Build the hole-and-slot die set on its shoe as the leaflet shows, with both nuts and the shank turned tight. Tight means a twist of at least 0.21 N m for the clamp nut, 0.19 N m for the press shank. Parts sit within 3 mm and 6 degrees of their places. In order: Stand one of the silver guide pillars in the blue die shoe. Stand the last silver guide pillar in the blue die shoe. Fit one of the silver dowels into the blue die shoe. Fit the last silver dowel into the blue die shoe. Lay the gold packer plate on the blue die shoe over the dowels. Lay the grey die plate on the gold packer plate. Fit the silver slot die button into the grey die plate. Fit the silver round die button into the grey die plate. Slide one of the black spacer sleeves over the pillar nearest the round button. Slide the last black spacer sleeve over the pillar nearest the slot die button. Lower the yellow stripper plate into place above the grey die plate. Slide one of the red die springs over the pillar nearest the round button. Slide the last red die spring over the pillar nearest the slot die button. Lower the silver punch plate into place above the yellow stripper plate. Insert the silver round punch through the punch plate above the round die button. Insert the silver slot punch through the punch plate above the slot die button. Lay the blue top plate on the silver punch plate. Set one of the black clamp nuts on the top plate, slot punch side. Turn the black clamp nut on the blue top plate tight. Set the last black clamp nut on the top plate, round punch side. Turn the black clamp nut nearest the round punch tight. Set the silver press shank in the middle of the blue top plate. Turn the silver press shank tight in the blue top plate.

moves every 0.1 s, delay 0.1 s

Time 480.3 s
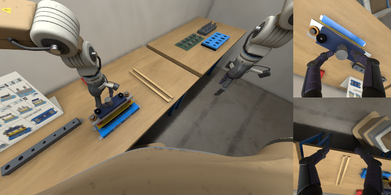C557 R586590323500600500441500419068t500457646i500542647e621508285 L454599309500600500479500402041t500529646i500471647e410509285 E491556

hold
L499499498
Lt500494500i500510500
L499499499
L499499499t500494500i500505500
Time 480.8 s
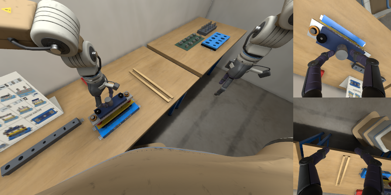C557 R586590323500600500441500419068t500457646i500542647e621508285 L454598309500600500480500402034t500526646i500475647e410509285 E491556

hold
Lt500493497i500512496
Lt500486494i500523491
Lt500481492i500530487
hold
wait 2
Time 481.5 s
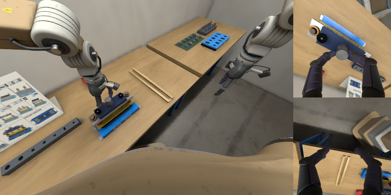C557 R586590323500600500441500419068t500457646i500542647e621508285 L454599309500600500480500402026t500521645i500479646e410509285 E491556

L499498499500513500500
L499498499500535500500
L499499498500551499500
L499499498500557499500e504492498
L499498498500558500500
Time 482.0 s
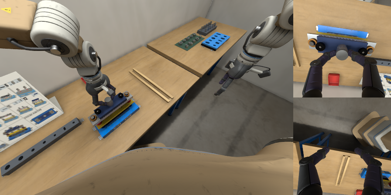C557 R586590323500600500441500419068t500457646i500542647e621508285 L454599309500600500434500425026t500521645i500479646e410508285 E491556

L499498498500557500500
L499499498500557500500
L499499499500558500500e507491497
L499498499500557500500
L499498498500558500500
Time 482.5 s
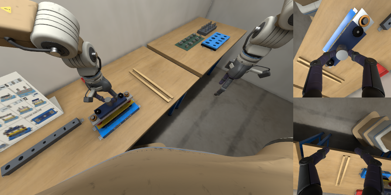C557 R586590323500600500441500419068t500457646i500542647e622508285 L454599309500600500402500518026t500521645i500479646e412503283 E491556

L499499498500557500500
L499499499500558500500e507491497
L499498499500558500500
L499498498500557500500
L499499498500558499500e507492497
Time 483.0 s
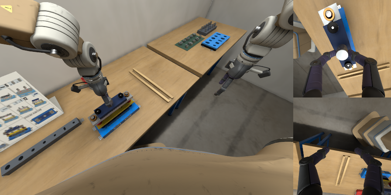C557 R586590323500600500441500419068t500457646i500542647e621508285 L454599309499600499465500594026t500521645i500479646e415499282 E491556

L499499498500557499500e504495498
L499498498501557500500
L499498498501557500500e501501501
L499499499500558500500e499503502
L499499499500557500500e499503502
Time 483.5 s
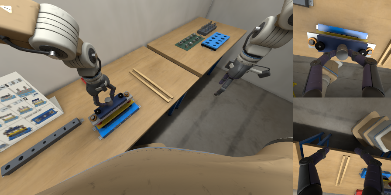C557 R586590323500600500441500419068t500457646i500542647e621508285 L454599309500600500563500578026t500522645i500479646e417496280 E491556

L499498498500557500500e500502501
L499499498500557500500
L499499499500558500500e500502501
L499498499500557500500
L499498498500557500500e499502501
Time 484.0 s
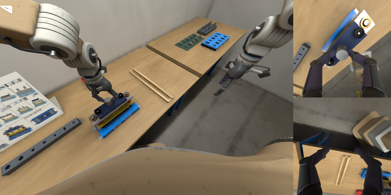C557 R586590323500600500441500419068t500457646i500542647e621508285 L454599309500600500599500487026t500521645i500479646e417497281 E491556

L499499498500557500500
L499499499500559500500
L499498499500558500500
L499498498500546500500
L499499498500523499500
